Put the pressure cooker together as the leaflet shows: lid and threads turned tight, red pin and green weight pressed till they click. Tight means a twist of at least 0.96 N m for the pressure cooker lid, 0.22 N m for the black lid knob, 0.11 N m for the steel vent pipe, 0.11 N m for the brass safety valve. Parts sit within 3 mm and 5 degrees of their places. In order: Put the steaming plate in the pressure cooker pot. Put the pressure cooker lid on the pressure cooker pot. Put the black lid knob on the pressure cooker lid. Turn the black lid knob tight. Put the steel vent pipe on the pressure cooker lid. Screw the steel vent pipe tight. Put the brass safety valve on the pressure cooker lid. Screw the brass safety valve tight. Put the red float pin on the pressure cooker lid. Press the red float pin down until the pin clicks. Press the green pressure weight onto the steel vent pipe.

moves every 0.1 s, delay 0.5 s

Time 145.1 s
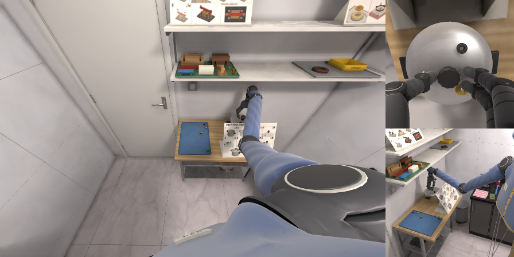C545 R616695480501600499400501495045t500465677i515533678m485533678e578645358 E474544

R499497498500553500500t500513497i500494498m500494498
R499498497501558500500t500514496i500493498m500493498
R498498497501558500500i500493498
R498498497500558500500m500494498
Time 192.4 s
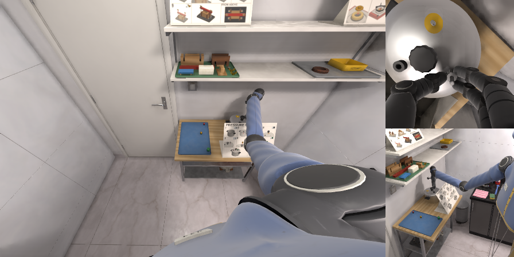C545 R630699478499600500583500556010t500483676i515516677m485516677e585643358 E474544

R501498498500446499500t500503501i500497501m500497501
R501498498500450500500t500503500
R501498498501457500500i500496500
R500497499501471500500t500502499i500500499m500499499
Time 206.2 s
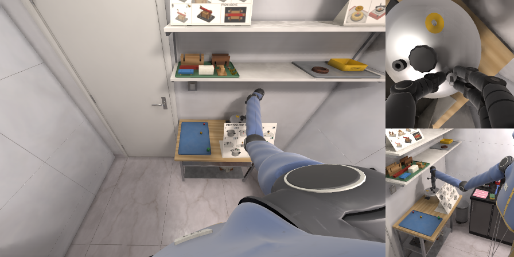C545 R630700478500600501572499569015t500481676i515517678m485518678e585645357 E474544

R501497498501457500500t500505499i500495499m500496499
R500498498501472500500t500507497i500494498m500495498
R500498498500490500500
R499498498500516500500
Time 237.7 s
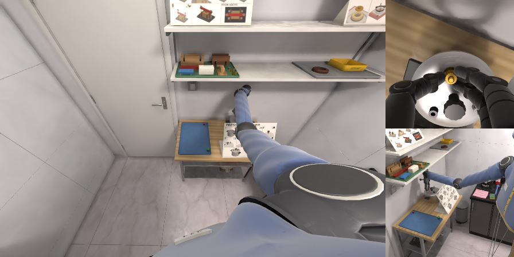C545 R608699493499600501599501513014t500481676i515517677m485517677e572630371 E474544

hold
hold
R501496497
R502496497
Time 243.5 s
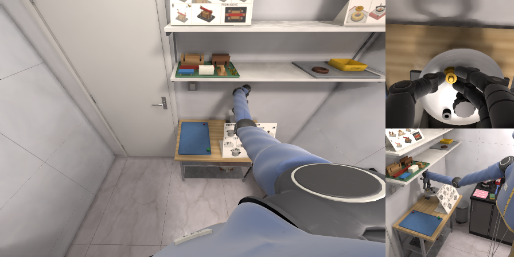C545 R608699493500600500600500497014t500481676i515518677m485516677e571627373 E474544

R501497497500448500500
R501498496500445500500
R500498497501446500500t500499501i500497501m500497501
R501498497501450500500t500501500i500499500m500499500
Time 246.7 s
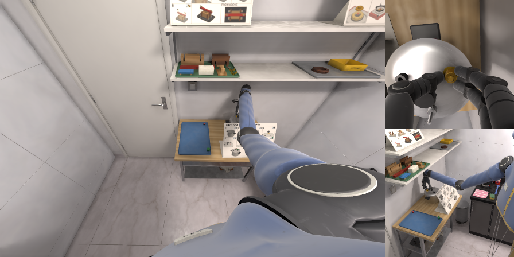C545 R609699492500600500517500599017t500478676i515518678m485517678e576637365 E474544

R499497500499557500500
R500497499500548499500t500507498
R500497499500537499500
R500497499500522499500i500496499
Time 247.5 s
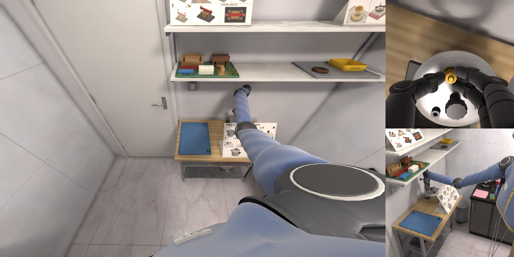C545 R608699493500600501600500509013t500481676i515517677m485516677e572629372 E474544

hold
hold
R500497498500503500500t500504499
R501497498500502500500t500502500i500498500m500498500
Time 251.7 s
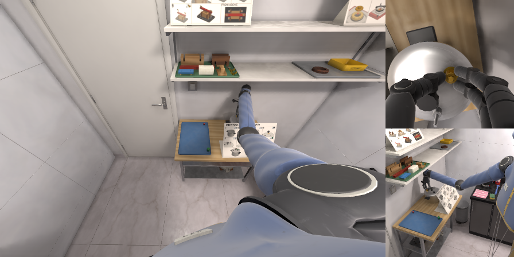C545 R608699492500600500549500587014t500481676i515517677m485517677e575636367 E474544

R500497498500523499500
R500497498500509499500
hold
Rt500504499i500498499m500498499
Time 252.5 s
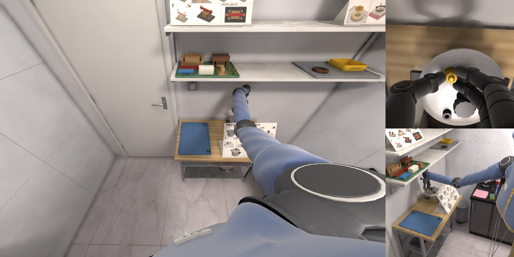C545 R608699493500600500600500496013t500482676i515517677m485517678e571628372 E474544

R500498497500465500500t500497499i500504500m500503500
R500498496500453499500
R501498496500447500500t500499500i500501500m500502500
R501498497500446500500t500499500i500501500m500502500
R501497497501446500500t500502501i500497501m500497501
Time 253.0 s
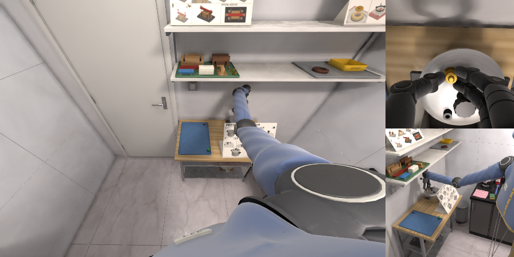C545 R608699493500600500600500498016t500480676i515518677m485518678e572628372 E474544

R500498497501450500500t500503501
R500498498500457501500i500496500m500496500
R500498498500472501500t500502499i500498499
Rt500504498i500497499m500496498
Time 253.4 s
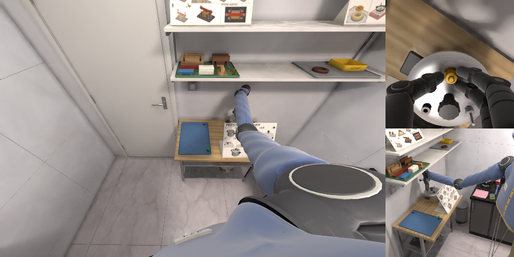C545 R608699492501600499578500562021t500478676i515521677m485521678e574634367 E474544

R499498498500515500500t500507497i500495498m500495498
R499497499500538500500t500506498i500496499
R499497499500551500500t500504499i500498500m500497499
R499497499501557500500t500505498i500498499
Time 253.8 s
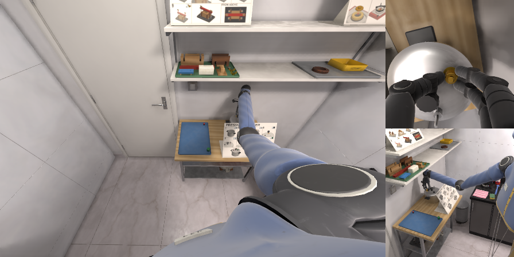C545 R608699492501600500521500598016t500480677i515518678m485518678e576637365 E474544

R499497499500557500500t500506498i500497499m500496499
R499497499500555500500
R500497499500548500500t500507498i500496499m500495498
R500497499500539499500t500505498i500497499m500496499
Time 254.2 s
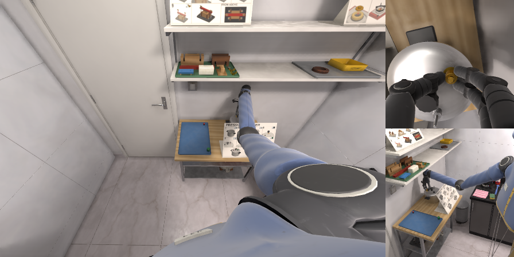C545 R608699492500600500550500587014t500481676i515517677m485517678e575636367 E474544

R500497498499524499500t500502500i500499500m500499500
R500497498499508499500t500499500i500501500m500501500
R500497497500485499500t500498500i500503500m500502500
R500497497500465500500t500497500i500504500m500504500
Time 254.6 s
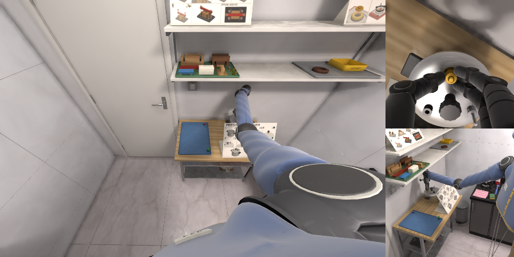C545 R608699493499600500597501523014t500481676i515517677m485517678e572630371 E474544

R500497497500453500500m500503500
R500496497500447500500t500499500
R500498496501445500500t500499500i500502500m500502500
R501498497501446500500t500504500i500497500m500496500
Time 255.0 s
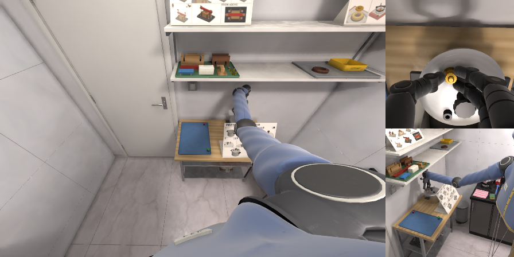C545 R608699493500600500600500498016t500480676i515517678m485518678e572629372 E474544

R501499497500450500500t500502499i500499500m500498499
R501498498500457500500t500505499i500497500m500496499
R500498498500471501500t500501500i500501500m500500501
R500498498501489501500t500503500i500499500m500498500
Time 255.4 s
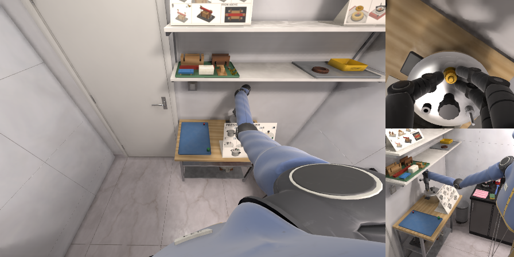C545 R608699492501600499578500562021t500477676i515521678m485521678e574635367 E474544

R499497498501516501500t500505498i500497499m500496499
R499498498500538500500t500507498i500495499m500495498
R499498499500551500500m500495498
R499497500500557500500t500507498i500496499m500494498
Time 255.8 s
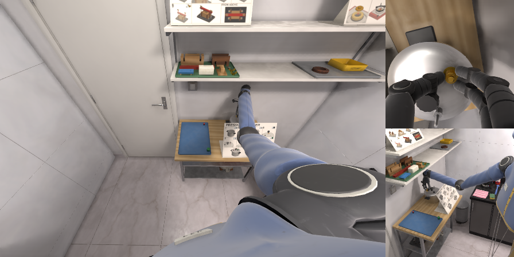C545 R608699492501600500521500598016t500480676i515519678m485518677e576637365 E474544

R499497500500557500500
R499497499500556500500
R499497499500549500500m500496499
R500497499500538499500
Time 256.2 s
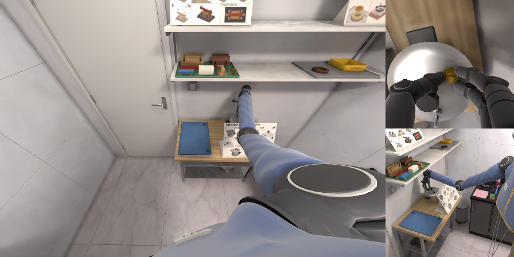C545 R608699492500600500549500587014t500481676i515517677m485518678e575636366 E474544

R500497498499522499500
hold
Rt500505498i500497499
Rt500504498i500498499m500497499
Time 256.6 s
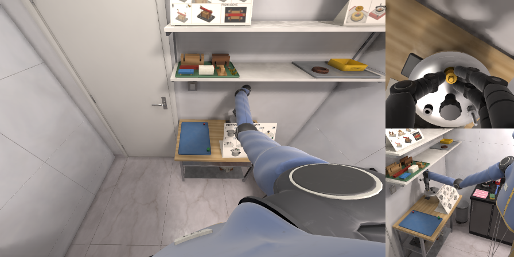C545 R608699493499600500597501523013t500482676i515517677m485517677e572630371 E474544

Rt500503499
R500497498501502500500t500501500i500499500m500499500
R500497498501501500500t500499500i500501500m500501500
R500497497500485499500t500498500i500502500m500502500
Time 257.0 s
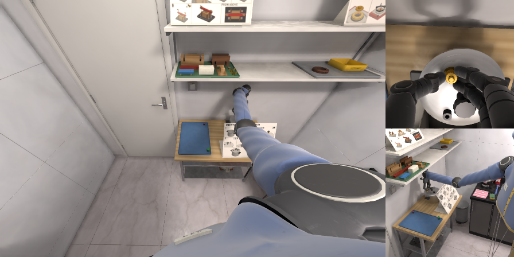C545 R608699493500600500600500496013t500482676i515517677m485517678e571628372 E474544

R500498497500465499500t500497500i500504500m500504500
R501498497500452500500
R501497497500448500500i500502500
R501497497500446500500t500499500
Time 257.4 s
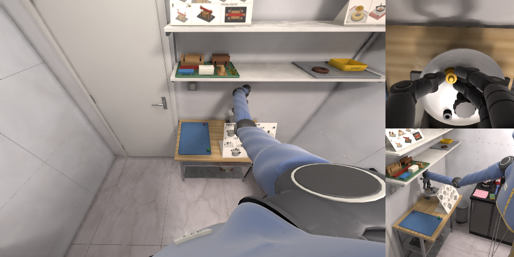C545 R608699493500600500600500495015t500480677i515518678m485518678e571628372 E474544

R500498497500446500500t500504500i500497500m500496500
R500498497500450501500i500496501m500495500
R500498497501457501500
R501497498501472501500t500501500i500501500m500500499
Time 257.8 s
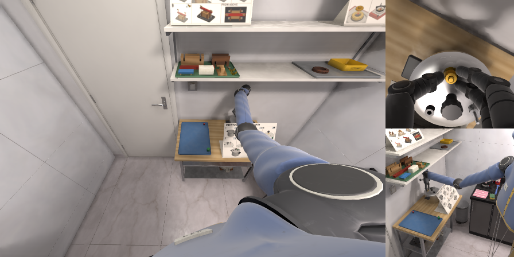C545 R608699493501600500584500554021t500478677i515521678m485521678e574633368 E474544

Rt500504498i500499499m500499499
R499498499500515500500t500507497i500497498m500497498
R498498499500538500500i500496498m500496499
R498497499500552500500t500507498i500496499m500495499
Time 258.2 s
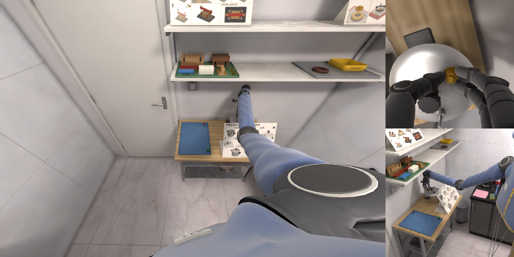C545 R608699492500600500527500596016t500480677i515518678m485518678e576637366 E474544

R499497499500557500500
R499497499500558500500
R499497499500557500500t500507497
R500497499500550499500
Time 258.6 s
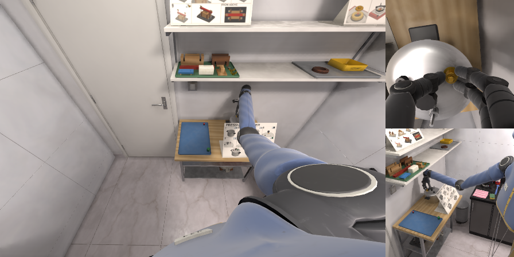C545 R608699492500600500541500591014t500481676i515518677m485518677e575636366 E474544

R500497499500539499500
R500497499500523499500
hold
hold
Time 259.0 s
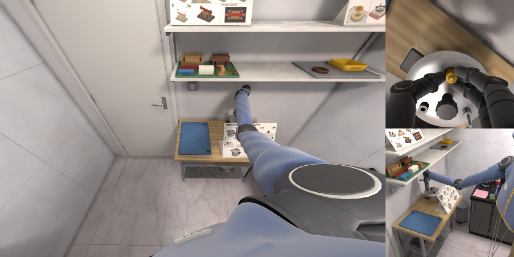C545 R608699493499600500594501533014t500482676i515518678m485517677e573632370 E474544

R501496497500502500500t500505498
R501495497500499500500t500502500i500499500m500499500
R501495498500481500500t500499500i500501500m500501500
R501495497500462499500t500498500i500502500m500502500
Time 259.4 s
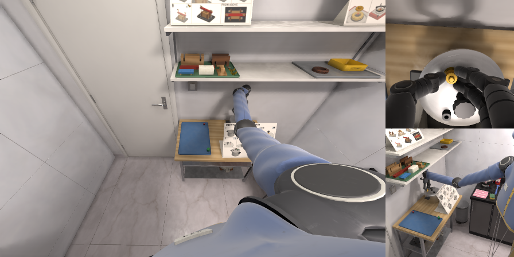C545 R608699493500600500600500497013t500482676i515517678m485517678e571628372 E474544

R500496496500452499500t500497500i500504500m500504500
R500497496500450500500t500497500i500504500m500504500
R501498497500449500500
R501498498500449500500t500498500i500502500m500502500
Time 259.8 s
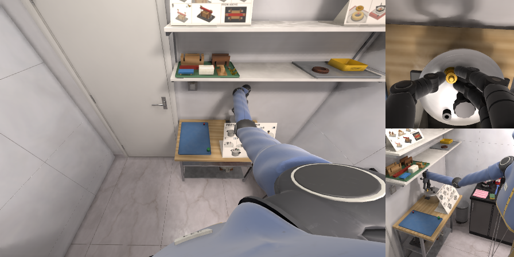C545 R608699493500600500600500507015t500481677i515518678m485518678e572629371 E474544

R501498497500449500500
R500497498501454501500t500499500i500501500m500501500
R500498498501471501500t500499500
R500498498500490501500
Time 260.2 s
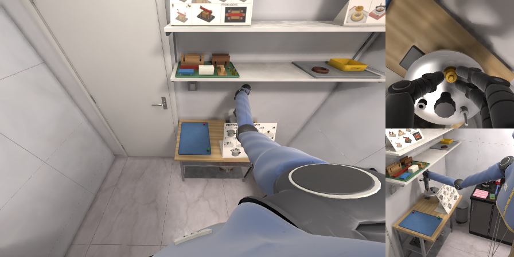C545 R608698493501600500571500571022t500477677i515522678m485522678e575635367 E474544

hold
R500498498500500500500
R499498498
R499499498
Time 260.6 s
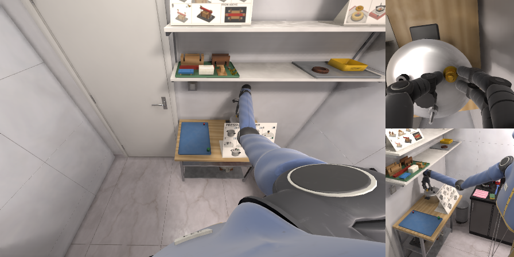C545 R608698492500600500515500599025t500476677i515523678m485523678e576637365 E474544

R499500498t500504500i500496500m500496500
R499500498t500505500i500491500m500495500
Rt500505500i500496500m500495500
Rt500505500i500495500m500495500
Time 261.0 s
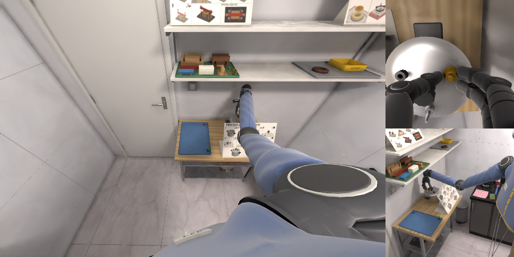C545 R609698492500600500514500599025t500475677i515523678m485523678e576637365 E474544

Rt500501500i500501500m500495500
Rt500501500i500499500m500499500
Rt500509496i500493497m500494497
Rt500517493i500486495m500488495
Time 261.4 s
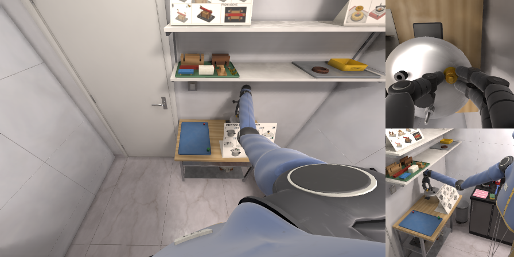C545 R608699492500600500514500599017t500480677i515518678m485519678e576637365 E474544

Ri500487495m500488495
Rm500488496
Rt500516493
Ri500488495m500488495
Rt500517493i500487495
Rm500487495
Rt500518492
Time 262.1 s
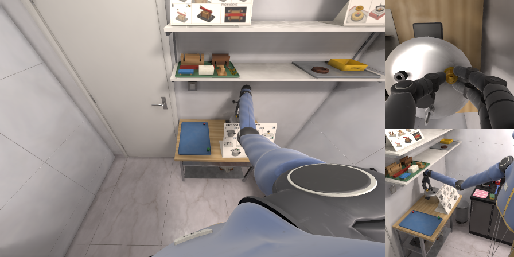C545 R608699492500600500514500599011t500482676i515515677m485516678e576637365 E474544

hold
R499497499i500486495m500486495
Rt500519492
Rt500520491i500485494m500485494
Rt500522489i500484493m500484493
hold
R499497499501504500500t500522490
R499497499501512500500
R499497499500517500500
R499497499500518500500
R499497499500519500500
R499497499500520500500
R499497499500519500500
R499497499500519500500
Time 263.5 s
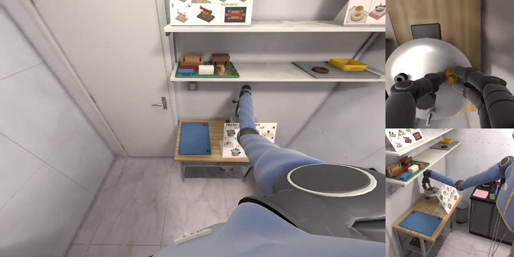C545 R608699492500600500525500597011t500483676i515515677m485516677e575637366 E474544

R499497499500517500500
R500497499500512500500
R500497499500508500500
R500497499500507499500
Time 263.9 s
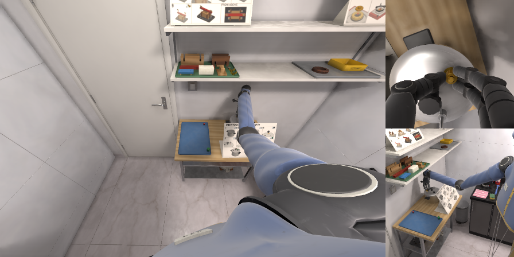C545 R608699492500600500549500587011t500483676i515515677m485516677e575636366 E474544

R500497498500508499500
R500497498501507500500i500486495m500483493
R500497498501507500500
R500497498500507500500
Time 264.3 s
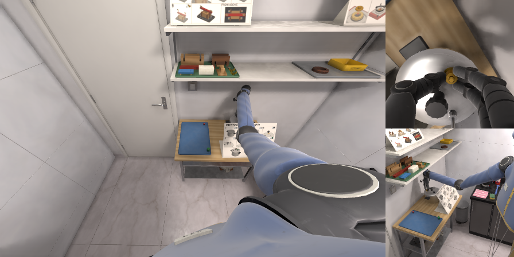C545 R608699492500600500565500576011t500483676i515515677m485516677e574635367 E474544

R500497498500507500500
R499498498500499500500
hold
hold
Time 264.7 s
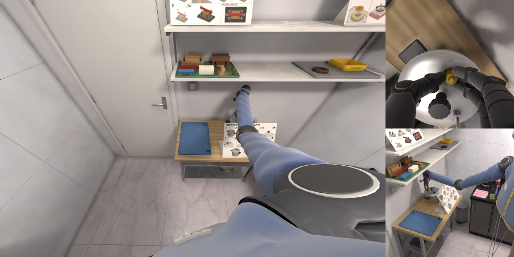C545 R608699492500600500572500569011t500483676i515514677m485517678e574635367 E474544

hold
hold
Rt500516493i500490496m500486495
R500497497t500506498i500497499m500495499
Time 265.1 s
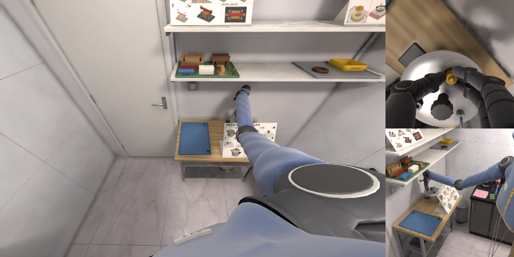C545 R608699492500600500574500567010t500483676i515514677m485517678e574635367 E474544

Rt500499500i500501500m500501500
Rt500498500i500502500m500502500
Rt500497500i500503500m500503500
Rt500496500i500504500m500503500
Rt500495500i500507500m500505500
Ri500507500m500503500
Ri500506500
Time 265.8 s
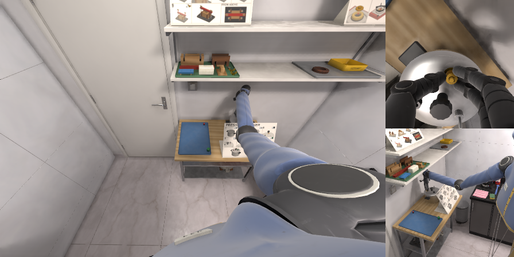C545 R608699492500600500574500567014t500481676i515516678m485519678e574635367 E474544

Ri500502500
hold
Ri500499500
R499496498
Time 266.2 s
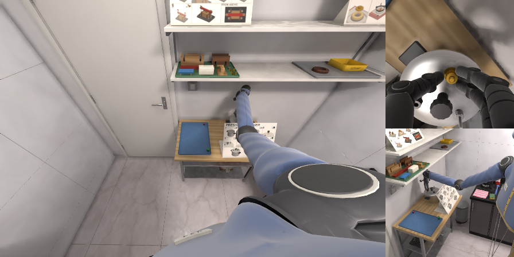C545 R608699492500600500574500567025t500476676i515522678m485524678e574635367 E474544

hold
hold
R500498498
hold
hold
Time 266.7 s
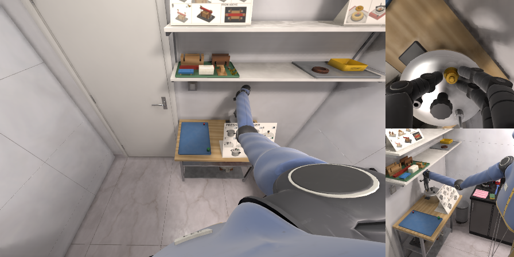C545 R608699492500600500574500567026t500475676i515524678m485524678e574635367 E474544

hold
R500484498
R498472498501500500500
R490469499502498500500
R480477500503496500500
R469490501507492499500
R462502502510489499500t500503500i500497500m500497500
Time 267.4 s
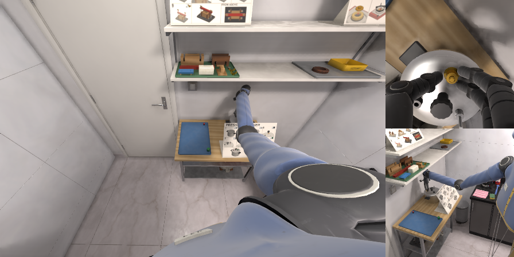C545 R608697492500600500574500567026t500475676i515524678m485524678e574635367 E474544

R454511502510487498500t500505499i500497499m500495499
R451511504510486498500t500502500i500498500m500497500
R449512504509485497500t500505498i500496499m500495498
R451512503507486497500t500512496i500490498m500490497
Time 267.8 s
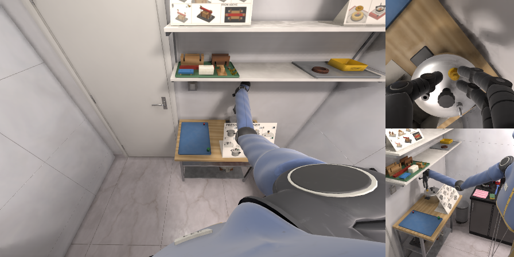C545 R600688493501600506570495571026t500475676i515524678m485524678e572640364 E474544

R451512504504485497500t500501500i500499500m500498500
R450514504502485497500t500495502i500502501m500503501
R452516504500486497500t500492503m500506502
R452518503497486497500
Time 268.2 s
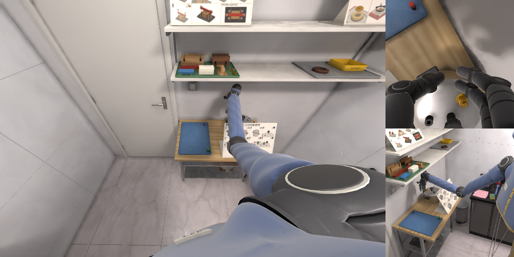C545 R581693495501598520554483583019t500479676i515521677m485520678e560651357 E474544

R453520503495487497500
R455521503494488498500
R459524502493488499500
R462523502492488499500
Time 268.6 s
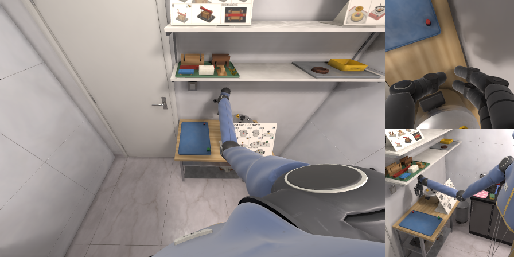C545 R560700498501597523534478591017t500479676i515519678m485518677e551654355 E474544

R467521501492489499500
R472517501492491500500
R478513500493493501500
R483508499495494501500
